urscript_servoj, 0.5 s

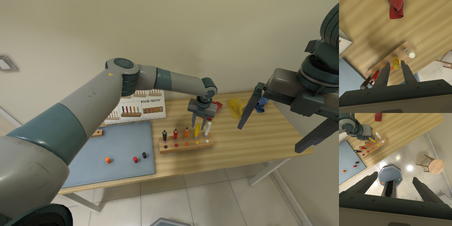R joints 101 46 -73 137 -67 101 -66, 394 -201 488, -1 0 -100, -34 -94 0, 128. L joints 82 4 -108 72 88 -70 -121, 640 -47 163, 0 0 -100, -18 -98 0, 40. Torso joints 891. Base. Camera 134 13 814, 65 13 -75, 19 -98 0
servoj([1.7555, 0.8115, -1.2811, 2.3924, -1.1666, 1.7593, -1.1533]) # right
rq_move(0) # right
servoj([1.4355, 0.0729, -1.8762, 1.2597, 1.5325, -1.2301, -2.1086]) # left
rq_move(176) # left
set_torso([0.891])
set_base([0.000, 0.000, 0.0000])

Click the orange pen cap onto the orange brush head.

servoj([1.4619, 0.0825, -1.8619, 1.2867, 1.5457, -1.2525, -2.0987]) # left
